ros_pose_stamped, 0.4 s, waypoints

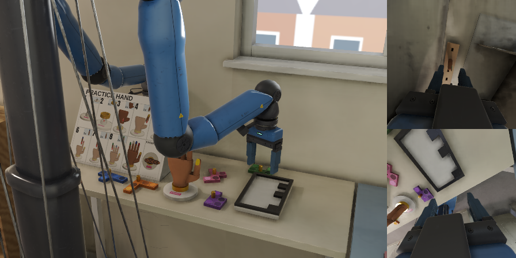R 390 -341 179, 0 0 -100, -21 -98 0, 74. L 605 242 110, 1 -7 -100, -98 -18 0, 38. Base. Camera -655 -769 741, 78 50 -37, 54 -84 0
right_pose: {position: {x: 0.3903, y: -0.3408, z: 0.1793}, orientation: {x: 0.994, y: -0.105, z: -0.001, w: 0.001}}
right_gripper: {position: 0.0741}
left_pose: {position: {x: 0.6047, y: 0.2423, z: 0.1099}, orientation: {x: 0.767, y: -0.640, z: 0.025, w: 0.023}}
left_gripper: {position: 0.0375}
base: {forward: 0.0000, left: 0.0000, turn_left: 0.000}

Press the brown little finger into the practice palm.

right_pose: {position: {x: 0.3898, y: -0.3410, z: 0.1792}, orientation: {x: 0.994, y: -0.105, z: -0.001, w: 0.001}}
left_pose: {position: {x: 0.6049, y: 0.2487, z: 0.1001}, orientation: {x: 0.767, y: -0.641, z: 0.025, w: 0.020}}
base: {forward: 0.0004, left: -0.0003, turn_left: 0.000}
